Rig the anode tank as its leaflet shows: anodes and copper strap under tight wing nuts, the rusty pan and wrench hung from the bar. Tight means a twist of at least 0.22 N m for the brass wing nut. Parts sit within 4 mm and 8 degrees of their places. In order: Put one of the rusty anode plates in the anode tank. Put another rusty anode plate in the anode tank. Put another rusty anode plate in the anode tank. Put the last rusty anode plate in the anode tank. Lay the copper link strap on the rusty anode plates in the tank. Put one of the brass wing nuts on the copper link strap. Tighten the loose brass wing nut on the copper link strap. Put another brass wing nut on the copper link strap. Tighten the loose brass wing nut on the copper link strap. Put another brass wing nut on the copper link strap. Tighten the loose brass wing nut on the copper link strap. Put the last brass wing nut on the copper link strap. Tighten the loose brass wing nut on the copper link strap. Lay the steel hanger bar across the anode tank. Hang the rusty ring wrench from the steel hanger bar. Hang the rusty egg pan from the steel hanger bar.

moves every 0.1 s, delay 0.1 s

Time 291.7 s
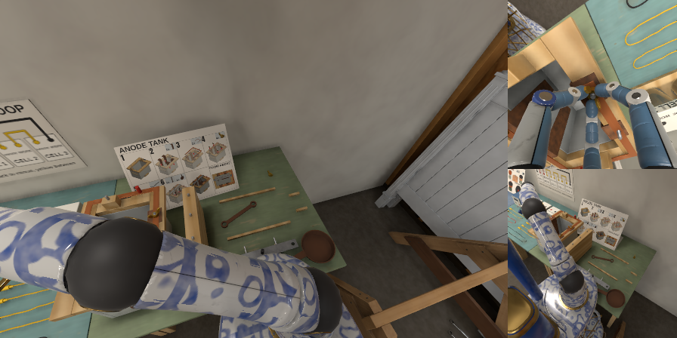C548 R385635291494600497440499580014t500485644i514504644m488506644e462562269

R499501501500556500500t500503500i495501499m503499499
R499501501500553500500t500504499i494500498m505498498
R499501501501534500500t500505498i493500498m506498498
Rt500506498i492499498m508497497
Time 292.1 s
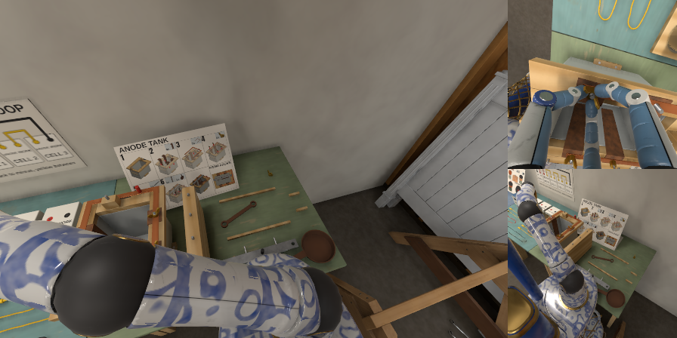C548 R386635289494600501512499599013t500485645i513504644m487506644e461563265

R500501502500502500500t500506497i492498497m509497496
hold
Rt500505498i494498498m507498497
R499501502500499500500t500502499i498500499m502499499
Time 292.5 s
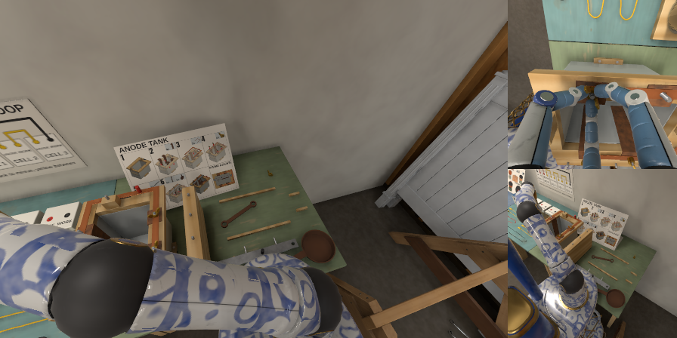C548 R386635289494600502517499599012t500485645i513504644m488505644e461563265

R499501502500496500500t500499500i500501500m499500500
R500501502500490500500t500499500i501501500m499501500
R500501501500482500500t500498500i502502500m499502500
R500501501501466500500t500498500i502502500m498503500
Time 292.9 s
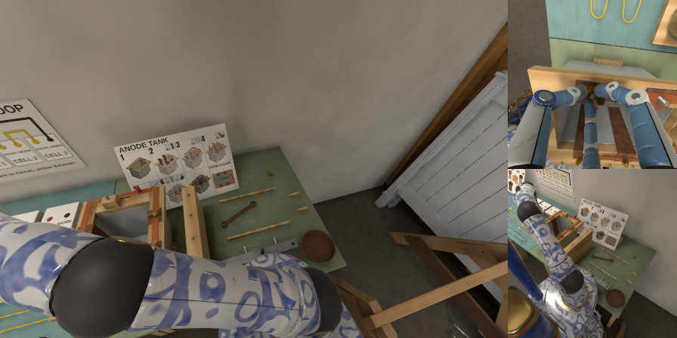C548 R386635289494600501507499600015t500484645i514504644m486505644e461563265

R500501501500451500500t500494500i506504501m495506501
R500500501500444500500t500489501i510507502m489511502
R500499502500443500500t500490501i509507502m487513502
R500499501500442500500t500493501i506506502m489513502e501498508
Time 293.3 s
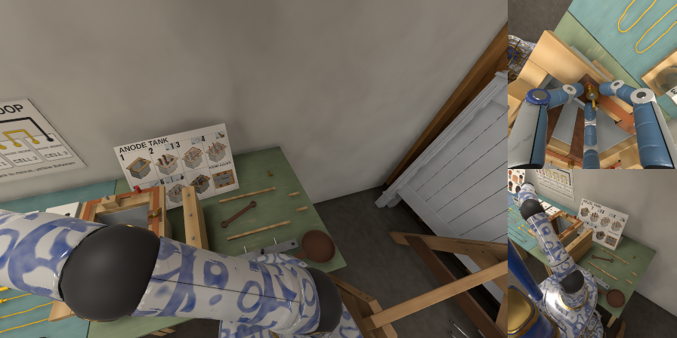C548 R385635291495600497433499575037t500473646i523511645m476513646e462562270

R500500500500443500500i503504501m496504501
R500500499500443500500m501499500
R500499500500443500500t500499500i501501500m503497500
R500499500500443499500
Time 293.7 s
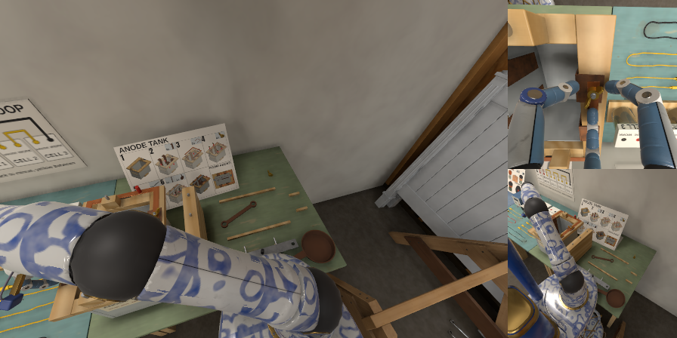C548 R383635291499600494400499499044t500471646i525515646m473516646e463561274

R501499500500444499500
R501499500500444500500
R501499500500443500500
R500499499500443500500e501499507
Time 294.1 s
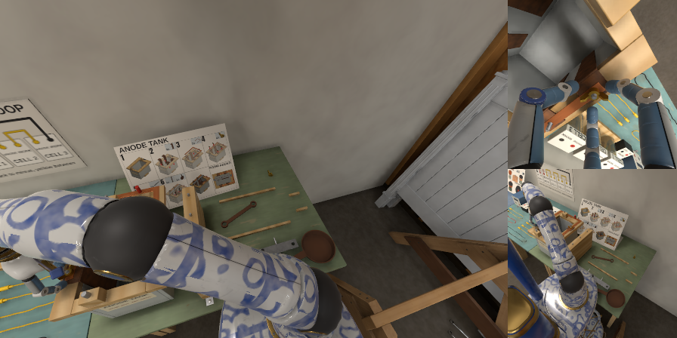C548 R382635290503600495426499433044t500470646i526515646m474515646e464561277

R500499499500444500500
R500499500500444500500
R501499501500443500500
R500500501500443500500
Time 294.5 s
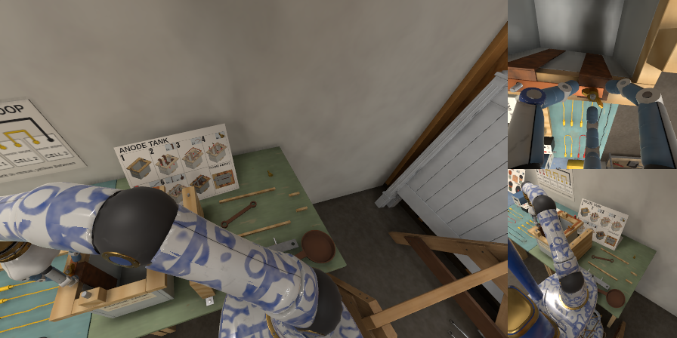C548 R382635288506600499500499400044t500470646i526515646m474515646e464561281

R500500500500444500500
R500499500500444500500
R500499500500447500500
R500500500500466500500
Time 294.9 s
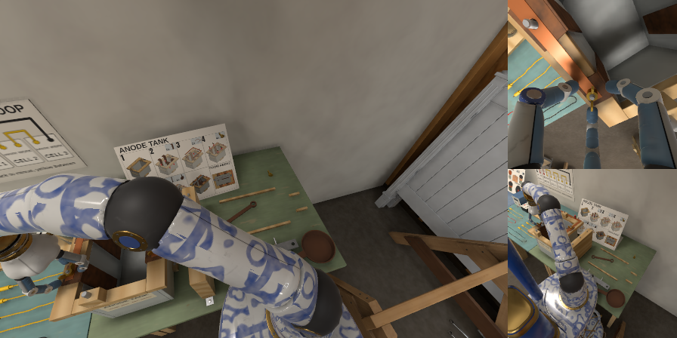C548 R384635287504600504580499440044t500470646i526515646m474515646e464561287

hold
hold
hold
R500499500500483500500e500500499
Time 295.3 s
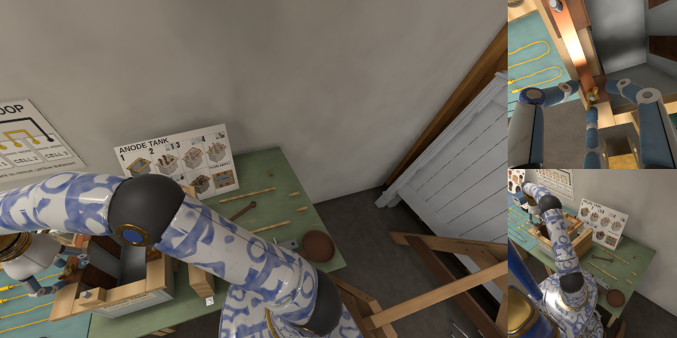C548 R384635287504600505586499449044t500470646i526515646m474515646e464562287

R500499500500467500500
R500500500500466500500
R501501500500472500500e501505516
R501501499500475499500e500516535
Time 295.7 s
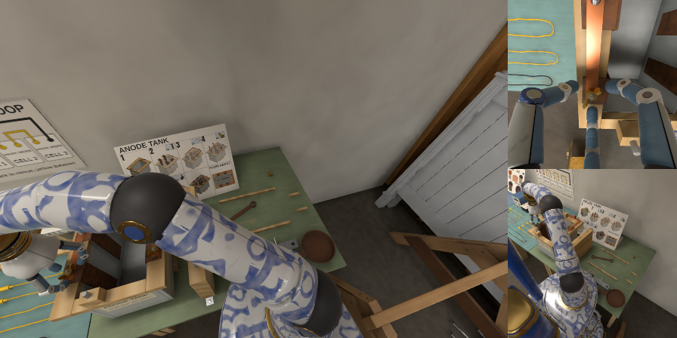C548 R385635287502600506600499492044t500470646i526515646m474515646e465563291

R500500500500479500500e499524543
R499498502500485501500e498524536
R500499500500488500500e497524527
R500500498499490500500e495527524
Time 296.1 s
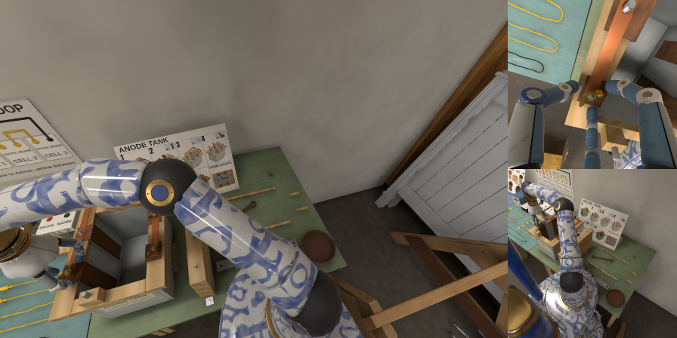C548 R385635287500600507599499517044t500470646i526515646m474515646e464572306

R500501499499490500500e493533523
R500500496500488500500e487547521
R500500498500490500500e482564517
R500500503e486551509
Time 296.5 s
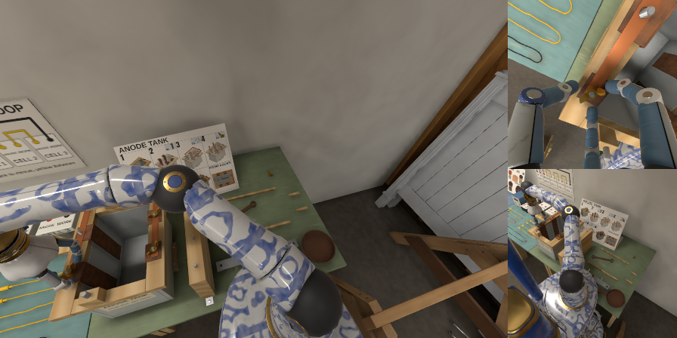C548 R385634287498600506595499532044t500470646i526515646m474515646e459592315

Re494523502
hold
R500501498
hold
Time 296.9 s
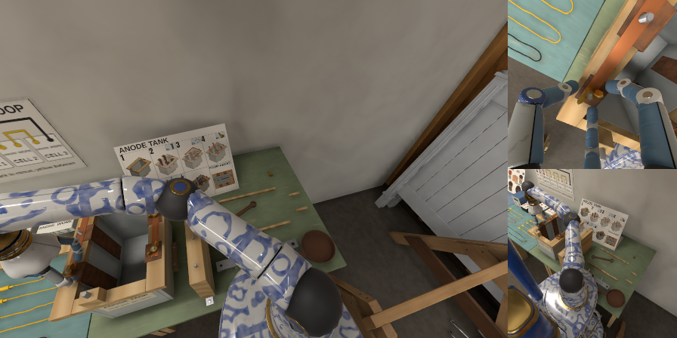C548 R385635288499600506595499533044t500470646i526515646m474515646e458598315

hold
hold
R503499502i499500500
R506499505t500506500i494497500m505497500
R508499509500503500500t500511500i490494500m510494500e509493510
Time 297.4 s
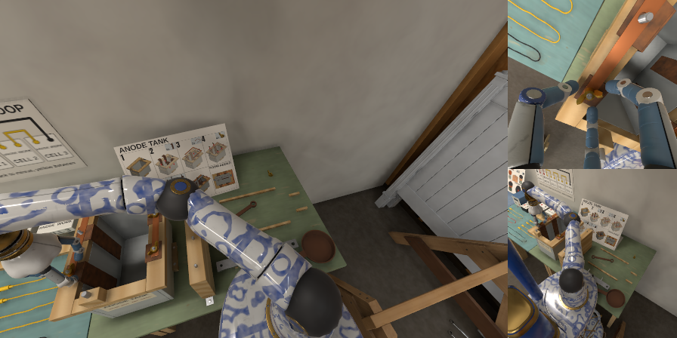C548 R386635288499600506594499533043t500470646i525515646m474515646e458598316

R508500509500508500500t500511500i490494500m510494500e510489510
R508500505500523500500t500503499i496497498m504498498e509485507
R509500499500538500500t500514494i485491492m515492492e508485505
R508500495500545500500t500522489i476486485m523487485e509481502
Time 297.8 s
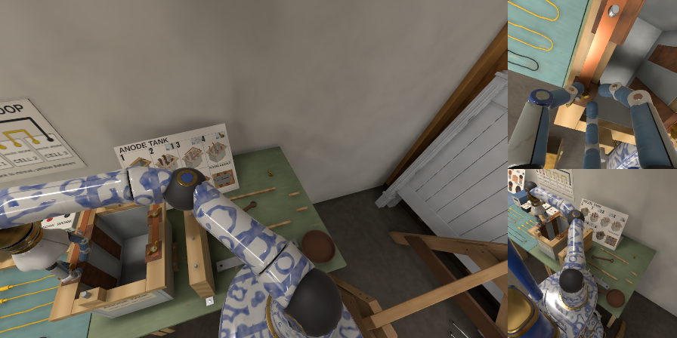C548 R389635290500600507600499501020t500480646i514508644m486508644e463592320

R506500493499547500500t500526486i473485480m527484481
R504499491499547500500t500519489i482490486m518490487
R503499490500547500500t500513493i490496494m512493493e500493496
R501499489500547500500t500510496i492498497m509494496e499494495
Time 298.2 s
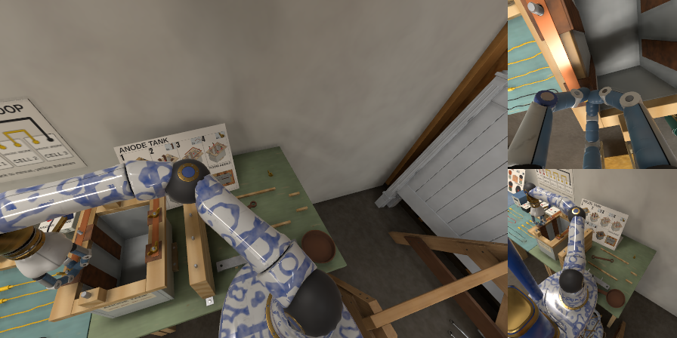C548 R389635287504600505578500437000t500489643i503499639m495503640e465586319

R500499489499547500500t500509496i493498497m509495496e498494494
R498500489499546500500t500508496i494499497m508496496e497494492
R495500489500546500500t500506498i498501500m504498499e496495490
R493500489500548500500t500503499i501503502m500500501e494496488
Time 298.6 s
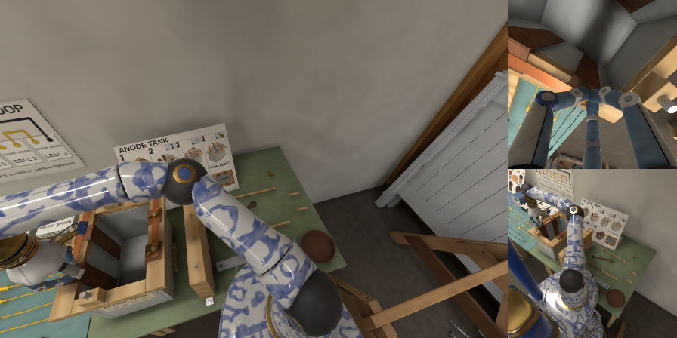C548 R388635284506600501528500404000t500488644i503499640m496503641e464584317

R490500489499550500500t500502500i503504503m496501503e492496486
R487500491499551500500t500501500i505505504m494502503e492497485
R486499494500551501500t500500501i506504503m494502502e491498485
R484500496500551501500t500497501i508506504m493504503
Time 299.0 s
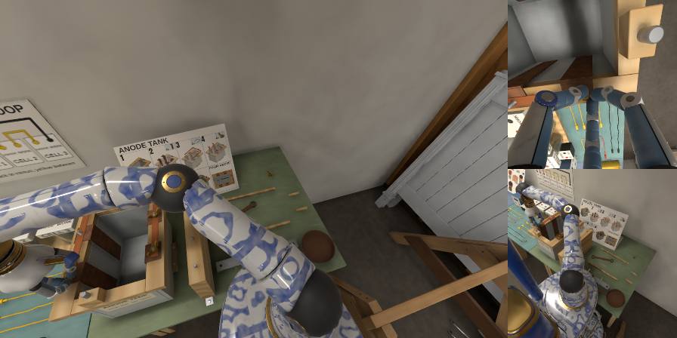C548 R383634283505600496447500415008t500483647i508504644m491505644e460582310

R483501499500551501500
R483501503500551501500i505503502
R483501505500550501500t500509498m498501501e491504486
R484502508500546501500t500514496e491507489
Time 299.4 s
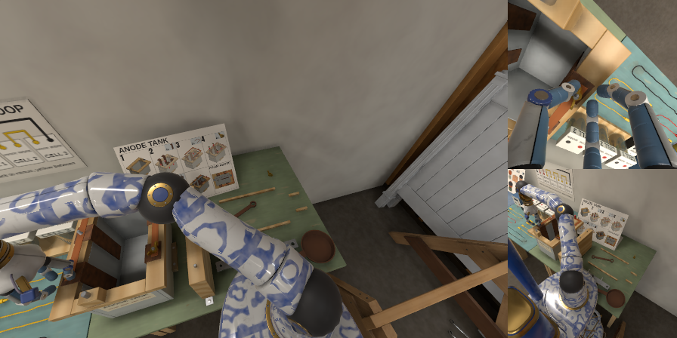C548 R378634285502600494403500474026t500470650i514508647m486508646e456582304

R486502509500540501500t500518494e493506491
R489502507500525502500t500522493
Rt500526491
Rt500530490
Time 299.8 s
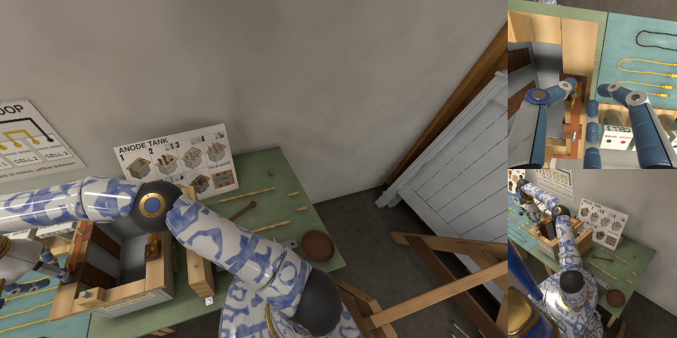C548 R376634288500600494401500512029t500467651i515508647m486508647e455583302

Rt500532488
Rt500532487i502501500m498502500
R497503499t500528486i507504500m493504500
R502503496t500525486i509506500m490506500
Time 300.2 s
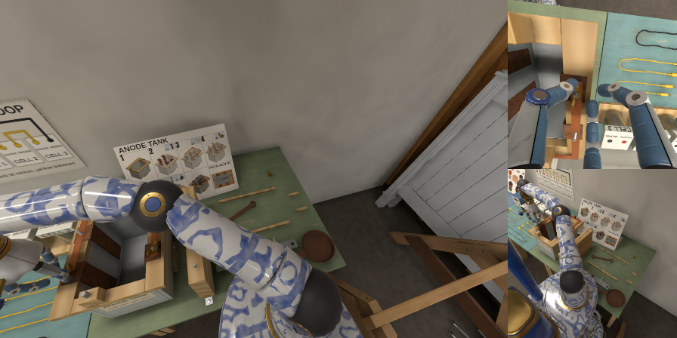C548 R377634287500600494401500512029t500471649i517509647m484510647e455583303

R502502496t500523486
R499500497500500501500
Rt500517490i502501500m498501500
R496498498t500515492
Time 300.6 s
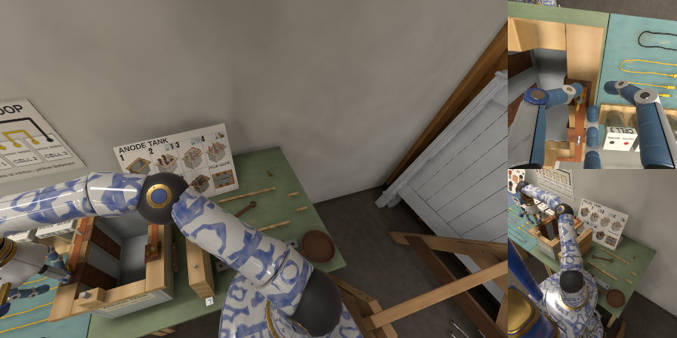C548 R379635287499600495401500512037t500477644i524514647m476514647e458581305

hold
R495489498t500514493
R496478499t500513494
R504471506500501501500t500513494
R518472516500504500500t500506498
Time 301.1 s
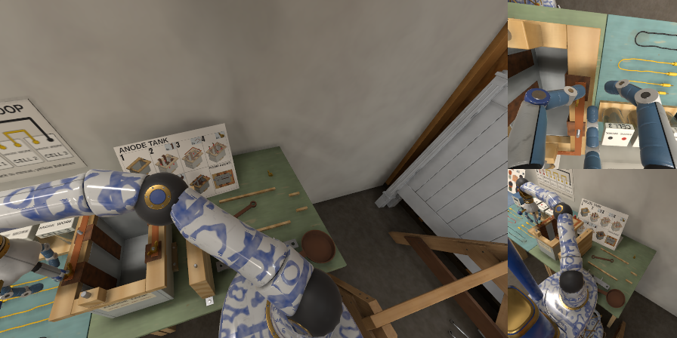C548 R380628288498600495401499513030t500487639i524514647m476514647e459578304

R535479528500508500500t500489506e532478531
R546487537500510500500t500485507e545477541
R553493542500512499500t500487505e553477541
R556495545499512499500e557478535
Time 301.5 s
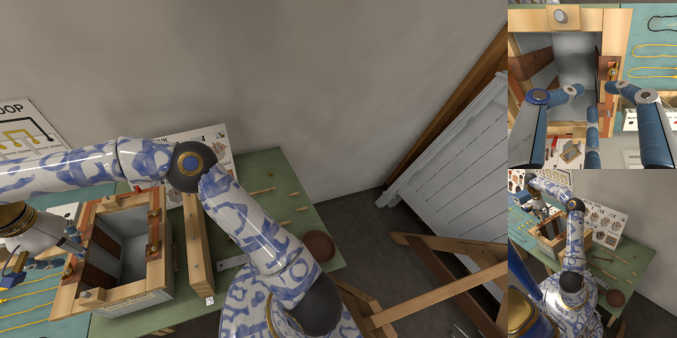C548 R398622302497600495404498527039t500475646i524514647m476514647e477568319

R557496545499512499500e560480529
R558497544499512499500e561483523
R559498543500512499500e561485517
R559498543500512499500e560488511
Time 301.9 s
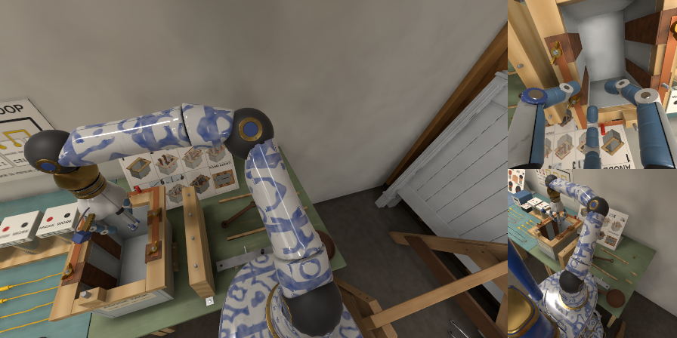C548 R422621321495600496410498544040t500472646i524514647m476514647e503560329

R557499542499513499500e557491507
R556499541499513499500e553493503
R556501541500512499500e551496500
R557504542500512499500e550499498
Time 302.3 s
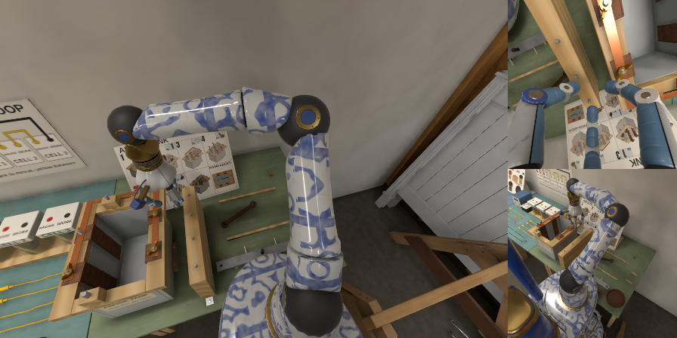C548 R446621338494600496420498560040t500472646i524514647m476514647e528557331

R558508541500512499500e549502496
R559510540500512499500e547504495
R560512538500512499500e544506493
R560514537500512499500e541507491
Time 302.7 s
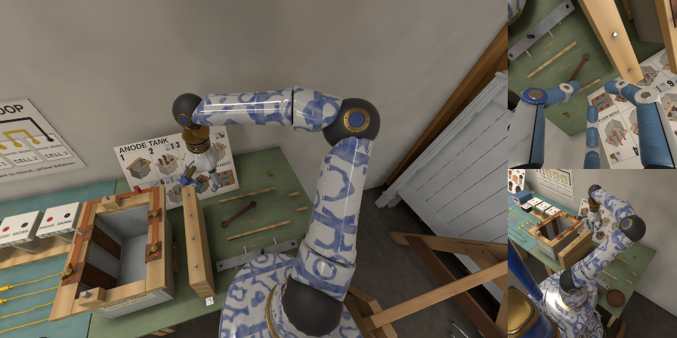C548 R471625355494600497432498574040t500472646i524514647m476514647e548558329

R559515537500512499500e537509491
R558516537500512499500e534511492
R553520539500513499500e527513496
R547524540501513499500e520515502
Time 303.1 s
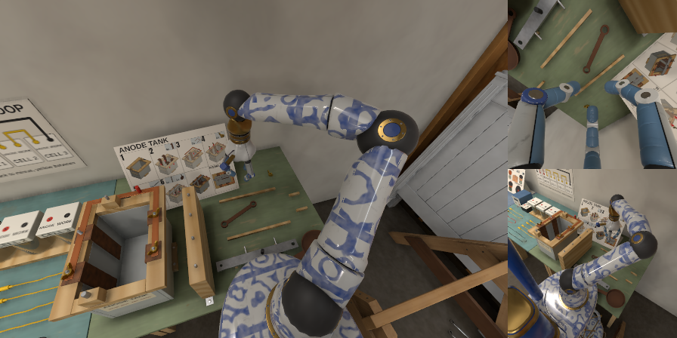C548 R495632371493600497447499585040t500472646i524514647m476514647e563563326

R539530543501512499500e512519509
R533535546501512499500e506523515
R526541549501512499500e499528522
R521545550501512499500e495531525
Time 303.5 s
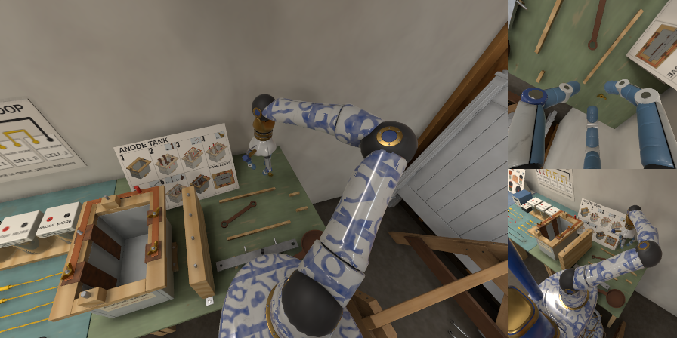C548 R510646390494600498463500593040t500472646i524514647m476514647e566573332

R519548551501513500500e491535526
R518549550502513500500e488538526
R516547546502511499500e486538523
R512544539502509499500
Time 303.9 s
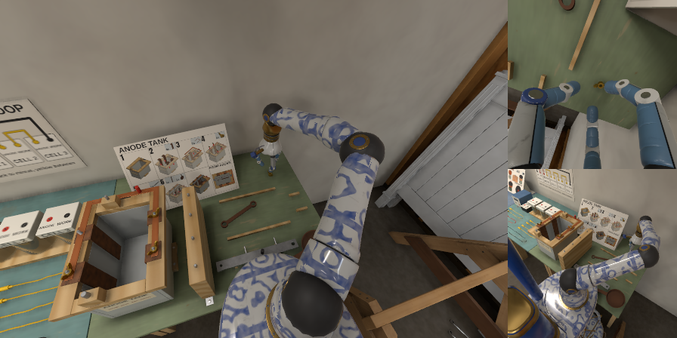C548 R518666410493600498481500598040t500472646i524514647m476514647e561589343

R507537525502506499500
R502530511
R500518503
R499507501
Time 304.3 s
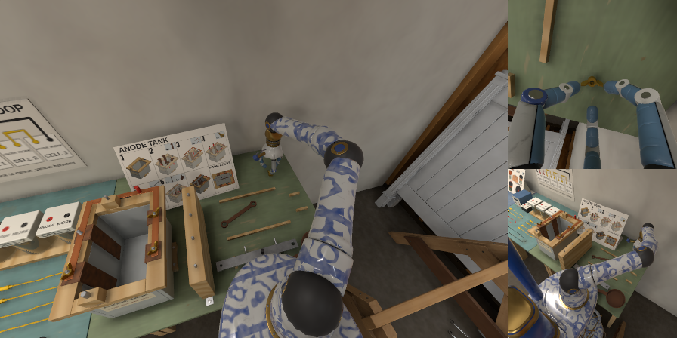C548 R520679416494600500486499599040t500472646i524514647m476514647e558598347

hold
hold
R500509499
R499517498
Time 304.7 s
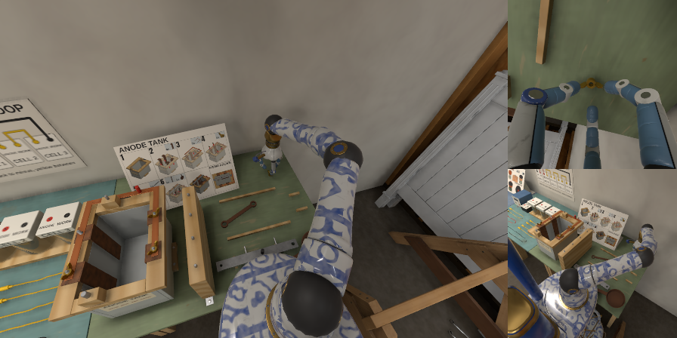C548 R520681416494600501486499599040t500472646i524514647m476514647e558598348

R499520498e502513502
R499516500
R500509500
hold
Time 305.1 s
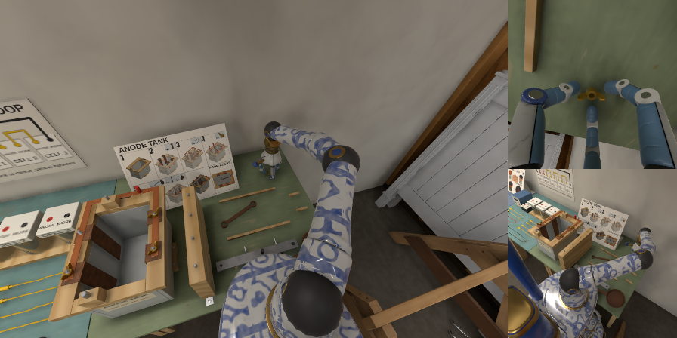C548 R520688416494600500486499599040t500472646i524514647m476514647e558602348

R500500500
R500500500
hold
R500499500500501500500
R501499500500502500500
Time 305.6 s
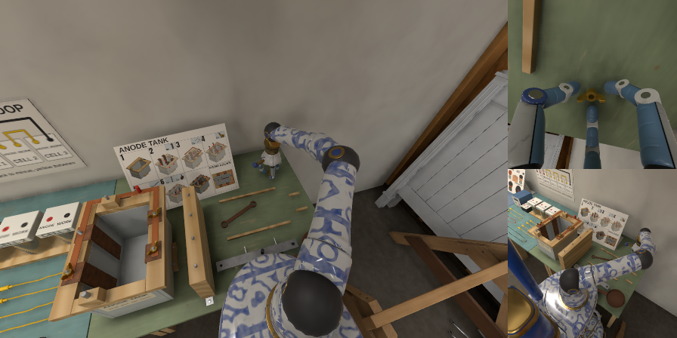C548 R520688416494600501486499599040t500472646i524514647m476514647e558602348

R501499500500502500500
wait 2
Rt500502500i498499500m502498500
Rt500504500i496497500m504497500
hold
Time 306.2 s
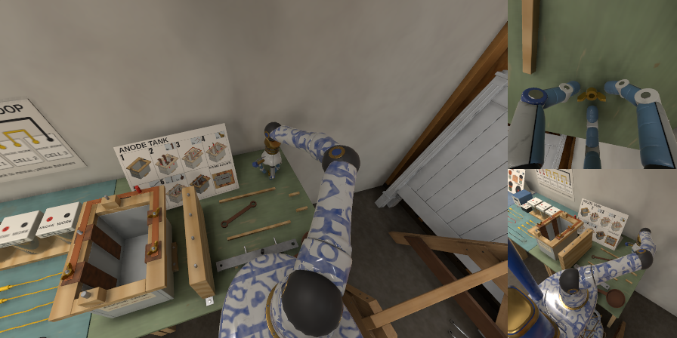C548 R520687416494600501488499599038t500473646i523514647m476513647e558602348

R500500500t500504500i496497500m505498500
Rt500504500i496498500m505498500
Rt500504500i496498500m505498500
Rt500504500i495498500m504497500
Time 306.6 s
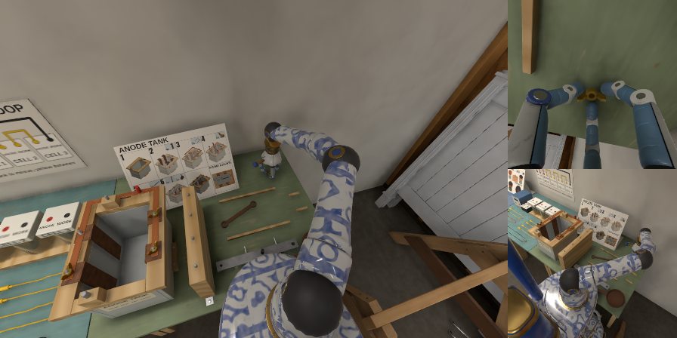C548 R520687416494600501488499599027t500478646i518510647m482511647e558602348

Rt500504500i496498500m504497500
Rt500504501i496497500m504497500
Rt500504501i495497500m505497500
Rt500505500i495497500m501500500
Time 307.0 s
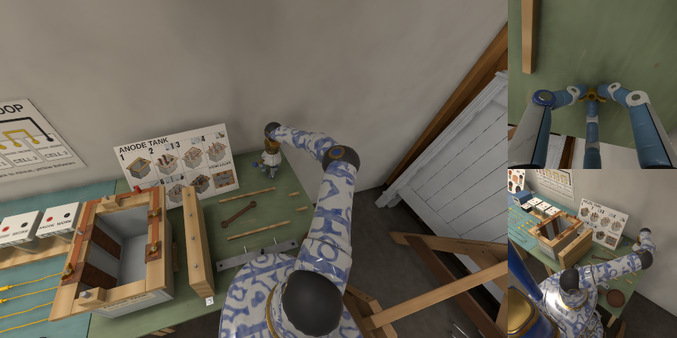C548 R520687416494600501488499599018t500483646i514508647m486508647e558602348

Rt500506499i499500499
Rt500505499
Rt500505497i492496496m510494495
Rt500509495i486491492m516489491
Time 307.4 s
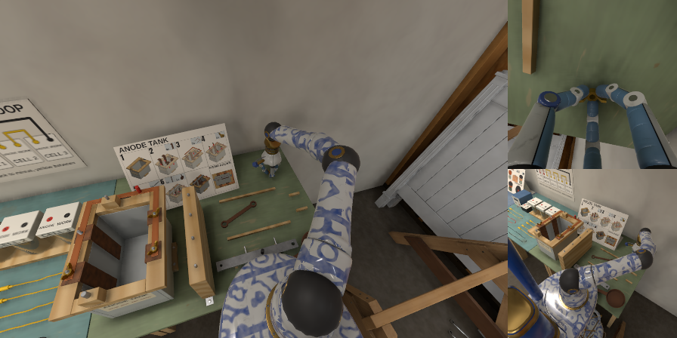C548 R520687416494600501488499599015t500487647i513508647m486509648e558602348

Rt500510494i484491491m518488490
Rt500509496i488494494m514491493
hold
hold
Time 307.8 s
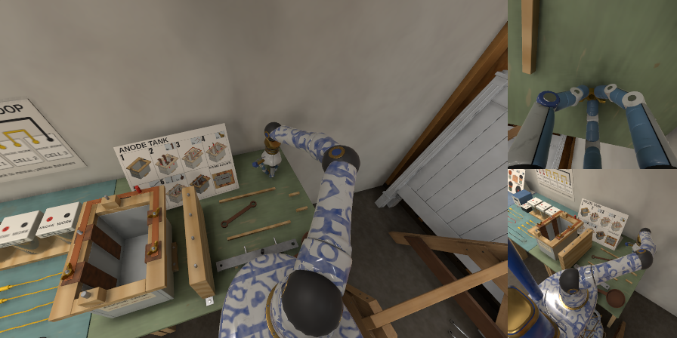C548 R520688416494600501488499599011t500486647i511506646m488508647e558602348

R500489500t500510495
R499478500500499500500
R498465495500493500500
R496456489500485500500i488495494m514490492e508475490
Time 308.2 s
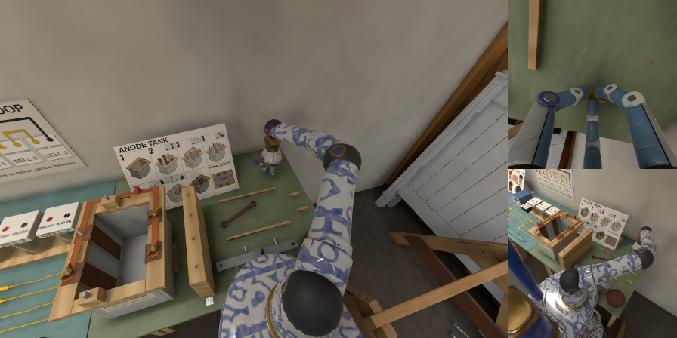C548 R520681416494600501486499599011t500486647i511506646m488508647e559597347

R493448481499474500500t500511495i487494493m514489491e511472486
R491445475499465500500t500512494i485493492m516489490e511470484
R491443472499461500500t500513493i484492491m518488488e511470482
R491442471499460500500e510473482
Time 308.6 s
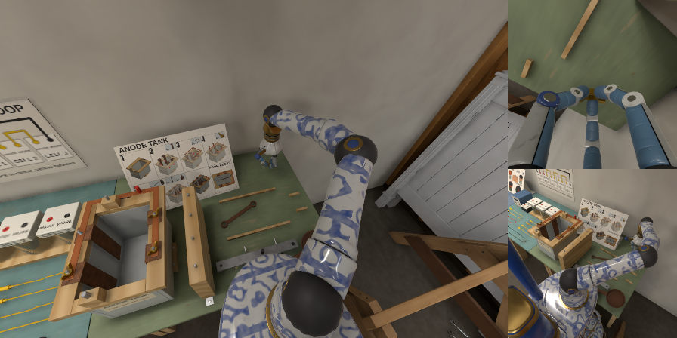C548 R516659408495600499448498585011t500486647i510506646m487508647e564584340

R491443471499459500500e508475483
R490445471499460500500e505478484
R492451474499465499500e503482487
R494458479499471499500
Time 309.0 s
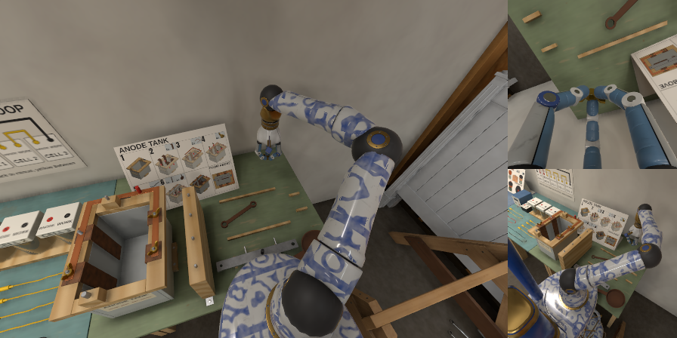C548 R512638398496600497413498549011t500486646i510506646m488508647e566576334

R496469485498478500500
R497480489498485500500
R499490494499492500500
hold
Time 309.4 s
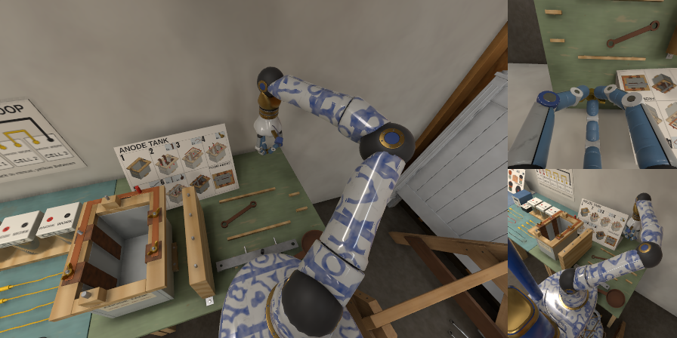C548 R510624390498600495401499516011t500486646i510506646m488508647e567571330

R500499500
hold
Ri485493492m517487489 B499500500
B491500500
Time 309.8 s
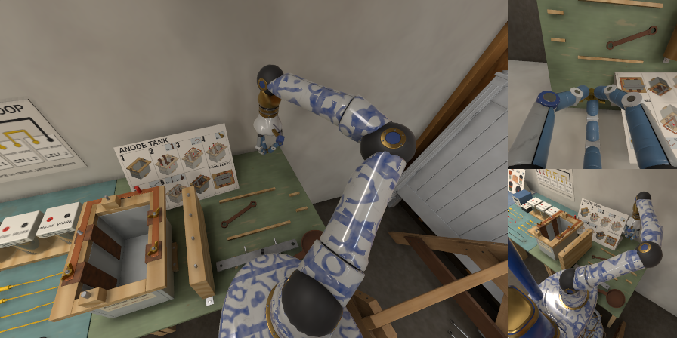C548 R510624390498600494401499515011t500486646i510506646m488508647e567571330

B476500500
B461500500
B451500500
B448500500
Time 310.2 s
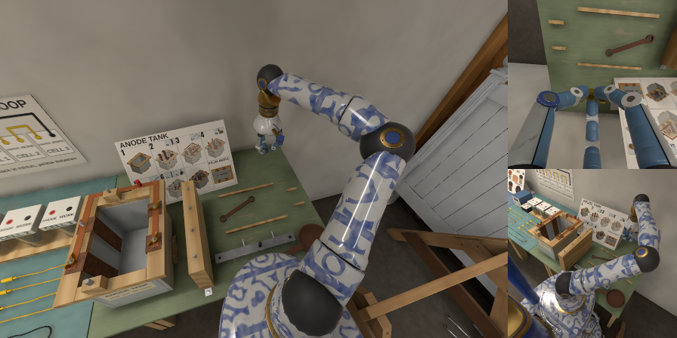C548 R510624390498600494401499515011t500486646i510506646m487507647e568571328

B453500500
B464500500
B479500500
B493504500
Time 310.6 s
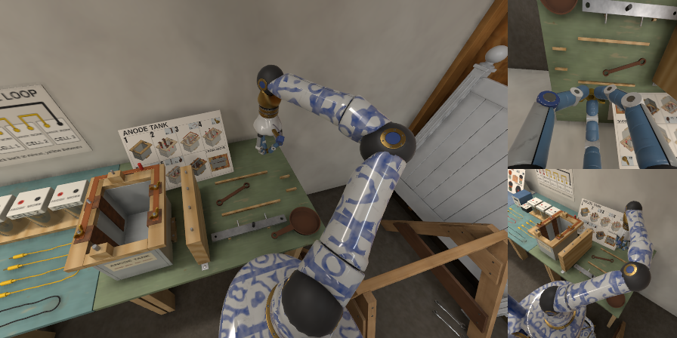C548 R510624390498600495401499515011t500486646i510506646m487507647e567571330

Ri486492492m518487488 B499512500
B500522500
B500532500
B501541499
